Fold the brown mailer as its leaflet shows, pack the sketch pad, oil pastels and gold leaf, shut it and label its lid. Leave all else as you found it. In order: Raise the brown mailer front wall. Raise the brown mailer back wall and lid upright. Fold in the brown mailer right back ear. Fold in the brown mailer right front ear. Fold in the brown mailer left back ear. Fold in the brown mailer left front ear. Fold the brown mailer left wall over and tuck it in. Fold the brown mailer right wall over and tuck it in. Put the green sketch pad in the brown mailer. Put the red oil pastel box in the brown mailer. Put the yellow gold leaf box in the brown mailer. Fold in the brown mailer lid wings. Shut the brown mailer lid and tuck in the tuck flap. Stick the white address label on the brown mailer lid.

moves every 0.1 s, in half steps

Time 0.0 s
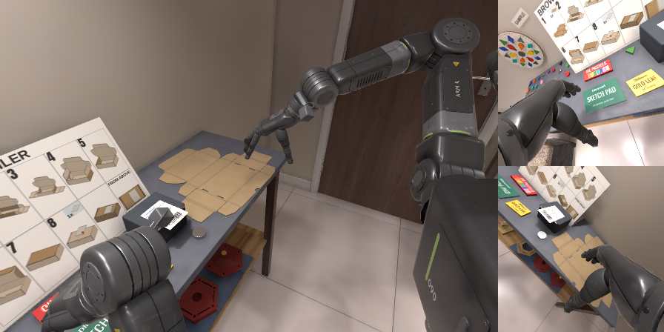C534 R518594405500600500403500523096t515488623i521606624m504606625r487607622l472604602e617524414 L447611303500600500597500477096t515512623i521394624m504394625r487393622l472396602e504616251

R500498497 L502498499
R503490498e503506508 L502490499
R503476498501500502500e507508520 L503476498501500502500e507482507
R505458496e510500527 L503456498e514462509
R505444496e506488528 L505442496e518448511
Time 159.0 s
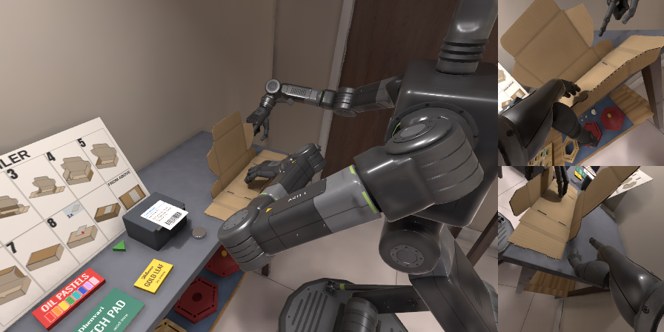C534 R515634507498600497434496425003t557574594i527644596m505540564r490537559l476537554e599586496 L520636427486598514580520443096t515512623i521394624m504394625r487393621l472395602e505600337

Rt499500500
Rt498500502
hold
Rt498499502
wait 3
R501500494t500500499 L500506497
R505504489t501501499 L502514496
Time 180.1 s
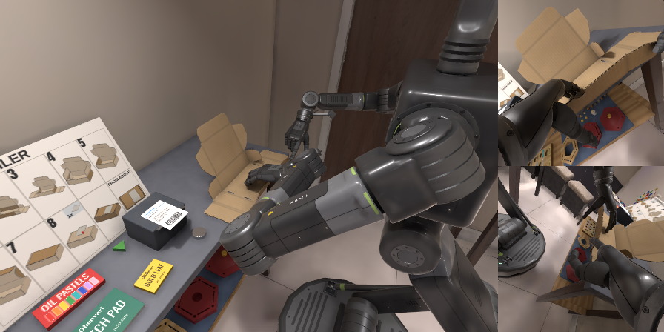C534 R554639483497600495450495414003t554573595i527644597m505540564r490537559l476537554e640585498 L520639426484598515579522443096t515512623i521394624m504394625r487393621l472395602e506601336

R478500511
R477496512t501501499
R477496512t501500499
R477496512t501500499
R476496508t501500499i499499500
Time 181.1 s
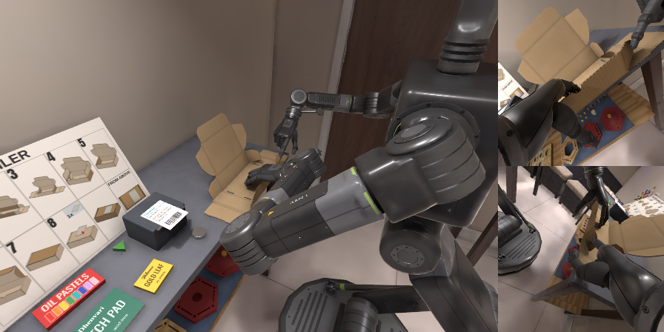C534 R543638486497600495450494413002t555574595i526642598m505540564r490537559l476537554e629590498 L520639426484598515579522443096t515512623i521394624m504394625r487393621l472395602e506601336

R474494492t499499501
R477494489i500503497
R478494486i500501500
R479496485t500500499i501500501
R480496482t501500499i502499501
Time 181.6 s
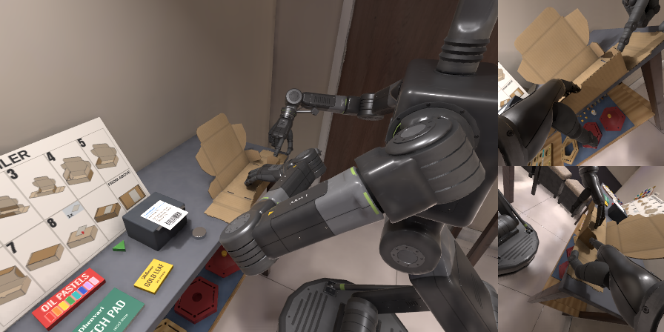C534 R538637484497600495450494413003t554573595i527643597m505540564r490537559l476537554e624591497 L520639426484598515579522443096t515512623i521394624m504394625r487393621l472395602e506601336

R483498480t501501499i502502496
R485498476i501504494e490500500
R488498474502502499500t501501499i499504494
R493498473t501500499i497503496
R497498472500504500500t501500499i496500500
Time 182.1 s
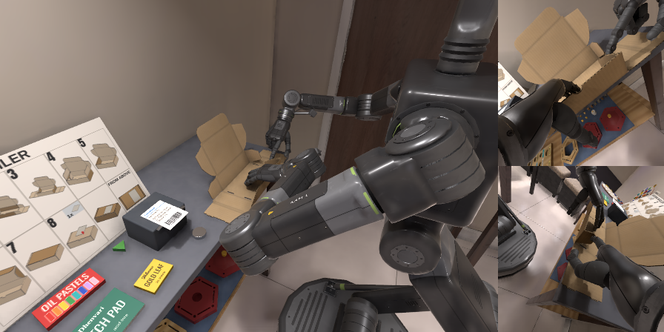C534 R535637479498600496450495414004t556574594i527646593m505540564r490537559l476537554e621592497 L520639426484598515579522443096t515512623i521394624m504394625r487393621l472395602e506601336

R502500472500504500500t501500499i497497504
R502500472500504500500t501500499i499496506
R506502474500504500500t501500499i502496506
R507504473500504500500t500500501i505495506
R508502477t498500502i508497503
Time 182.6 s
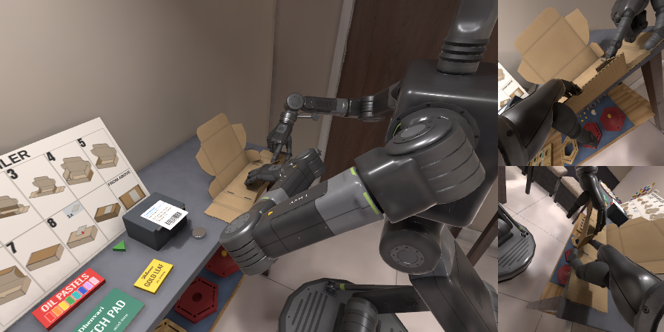C534 R536638473497600495446495416001t557574594i527640601m505540564r490537559l476537554e624593496 L520639426484598515579522443096t515512623i521394624m504394625r487393621l472395602e506601336

R509500481500502500500i508501497
R506500488t498499502i505504494
Ri500504494
Ri495506492 Lm500505502
Ri491506493
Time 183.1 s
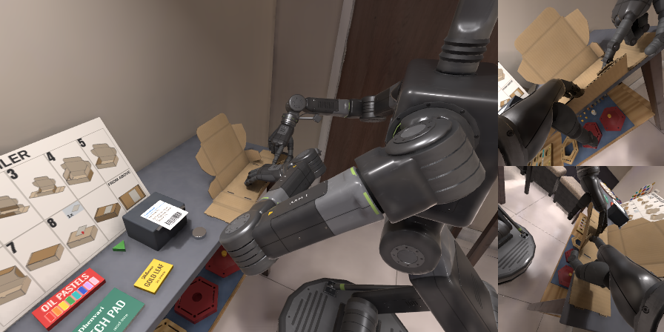C534 R537638471497600495446495416005t554573596i528646593m505540564r490537559l476537554e625593496 L520639426484598515579522443096t515512623i521394624m504394626r487393621l472395602e506601336

Rt500500499i489502498
Ri492496505
Rt501501499i499495507 Lm500505501
Ri509495507
Rt501501499i511495507
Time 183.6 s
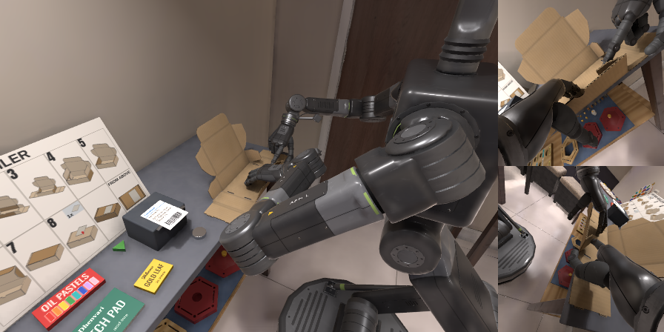C534 R537638471497600495446495416002t555574595i524642598m505540564r490537559l476537554e625593496 L520639426484598516579522443096t515512623i521394624m504394626r487393621l472395602e506601336

Rt501500499i511495505
Rt501500499i511497502
Rt501500499i508503494
Rt501500499i501504494 Lm500505500
Rt500500501i492506493
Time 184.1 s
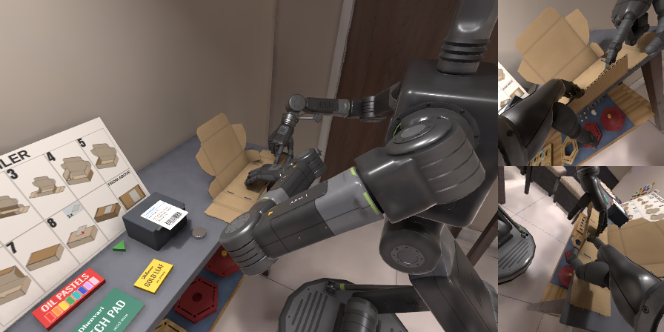C534 R537638471497600495446495416002t557574593i533642597m505540564r490537559l476537554e625593496 L520639426484598515579522443096t515512623i521394624m504394625r487393621l472395602e506601336

Rt498500502i489507492
Ri489505495
Rt498499501i490500500
Rt499499501i495495506
Ri504491511
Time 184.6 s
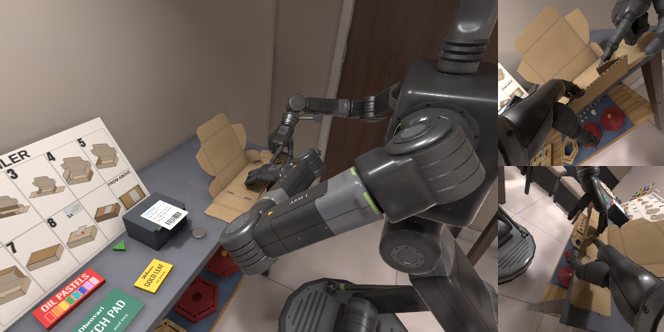C534 R537638471497600495446495416004t554573596i518644595m505540564r490537559l476537554e625593496 L520639426485598515579522443096t515512623i521394624m504394625r487393621l472395602e506601336

Ri510490512
Rt500500499i510492509 Lm500505502
Rt501500499i511497502
Rt501501499i511503495
Ri506504495
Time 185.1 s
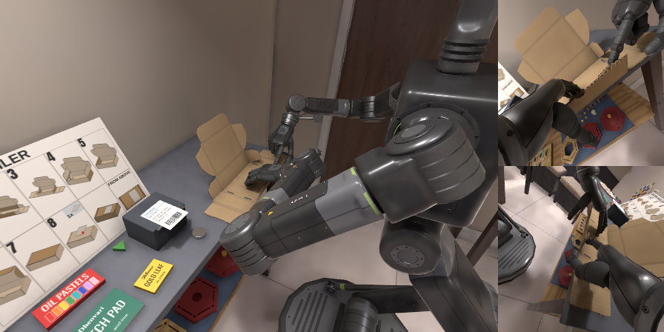C534 R537638471497600495446495416000t555574595i534638602m505540564r490537559l476537554e625593496 L520639426484598515579522443096t515512623i521394624m504394625r487393621l472395602e506601336

Rt501501499i499507492
Rt501500499i490508490
Rt501500499i489509489
Rt501500499i489506491
Rt501500499i492500500
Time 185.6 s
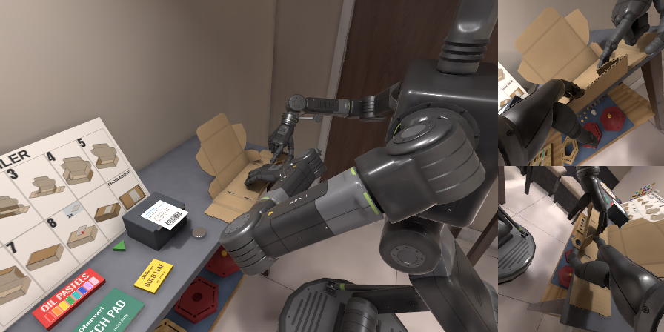C534 R537638471497600495446495416005t556574593i520649588m505540564r490537559l476537554e625593496 L520639426484598515579522443096t515512623i521394624m504394625r487393621l472395602e506601336

Rt501500499i499496506
Rt500500501i506495508
Rt498500502i511495508
Ri511493507
Rt498499502i511494506
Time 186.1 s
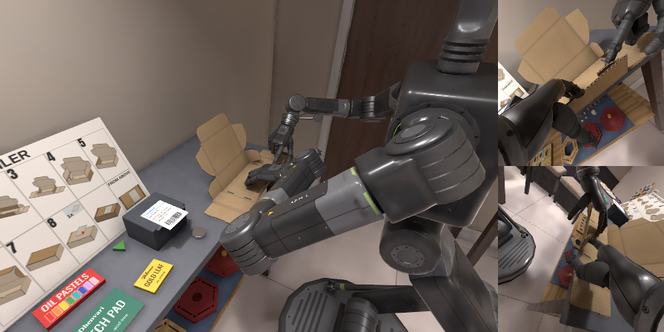C534 R537638471497600495446495416001t555574595i530640600m505540564r490537559l476537554e625593496 L520639426484598515579522443096t515512623i521394624m504394625r487393621l472395602e506601336

Ri508497502
Ri503502497
Ri495505494
Rt500500499i489507492
Ri489508490
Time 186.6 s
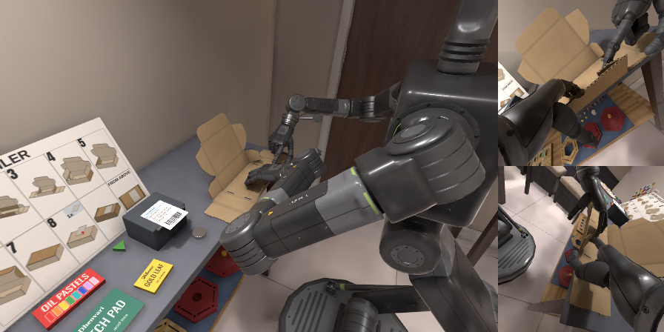C534 R537638471497600495446495416004t554573595i525645594m505540564r490537559l476537554e625593496 L520639426484598515579522443096t515512623i521394624m504394625r487393621l472395602e506601336

Rt501501499i489505492
Ri495501498
Rt501501499i503497505
Rt501500499i508496507
Rt501500499i511493509 Lm500505500
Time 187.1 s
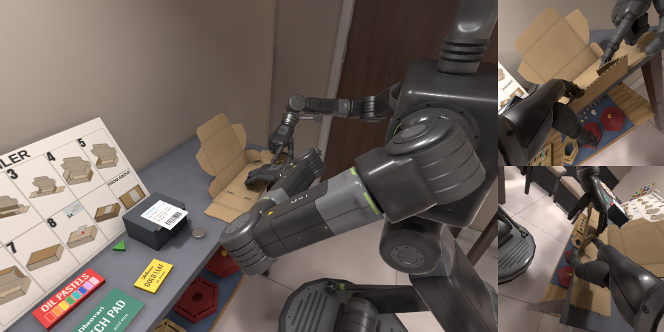C534 R537638471497600495446495416003t556574594i524645595m505540564r490537559l476537554e625593496 L520639426484598515579522443096t515512623i521394624m504394625r487393621l472395602e506601336

Rt501500499i510490511
Rt501500499i510490510
Rt500500501i506494505
Rt498500502i500502497
Ri492506494 Lm500505502
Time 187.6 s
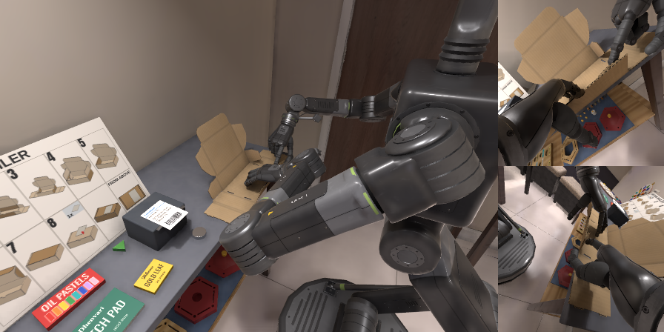C534 R537638471497600495446495416000t555574595i532637603m505540564r490537559l476537554e625593496 L520639426485598515579521443096t515512623i521394624m504394624r487393621l472395602e506601336

Rt498499501i490509491
Rt499499501i490510488
Ri491508488
Ri497505492
Rt500500499i504499502
